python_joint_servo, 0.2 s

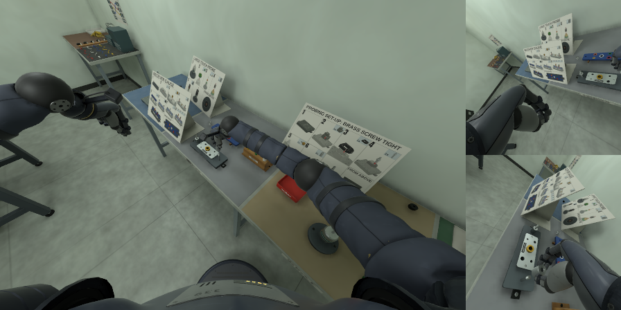R joints 60 2 -65 60 38 -58 25, 655 74 121, 0 1 -100, 88 48 0, 13, tips 16 32 125, 23 60 125, 6 59 126, -10 43 56, -22 42 51. L joints 98 77 -89 117 67 -73 53, 519 360 331, 0 -1 -100, -99 -17 0, 0, tips 15 -45 123, 24 -50 125, 6 -51 125, -10 -43 56, -22 -42 51. Torso joints 821. Base. Head 0 50. Camera 127 0 678, 64 0 -77, 0 -100 0
right.servo_j([1.045, 0.039, -1.139, 1.051, 0.662, -1.019, 0.442])
right.gripper.move(0.013)
right.move_thumb(0.016, 0.032, 0.125)
right.move_index(0.023, 0.060, 0.125)
right.move_middle(0.006, 0.059, 0.126)
right.move_ring(-0.010, 0.043, 0.056)
right.move_little(-0.022, 0.042, 0.051)
left.servo_j([1.718, 1.338, -1.558, 2.035, 1.168, -1.277, 0.923])
left.gripper.move(0.000)
left.move_thumb(0.015, -0.045, 0.123)
left.move_index(0.024, -0.050, 0.125)
left.move_middle(0.006, -0.051, 0.125)
left.move_ring(-0.010, -0.043, 0.056)
left.move_little(-0.022, -0.042, 0.051)
torso.move(0.821)
base.move(0.000, 0.000, 0.000)
head.move(-0.001, 0.871)

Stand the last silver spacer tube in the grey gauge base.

right.servo_j([1.045, 0.039, -1.139, 1.052, 0.659, -1.020, 0.447])
right.gripper.move(0.000)
right.move_thumb(0.016, 0.050, 0.119)
right.move_index(0.022, 0.051, 0.122)
right.move_middle(0.006, 0.050, 0.122)
right.move_ring(-0.010, 0.043, 0.055)
right.move_little(-0.021, 0.042, 0.051)
left.move_thumb(0.017, -0.059, 0.117)
left.move_index(0.021, -0.042, 0.122)
left.move_middle(0.005, -0.044, 0.121)
left.move_little(-0.021, -0.042, 0.051)
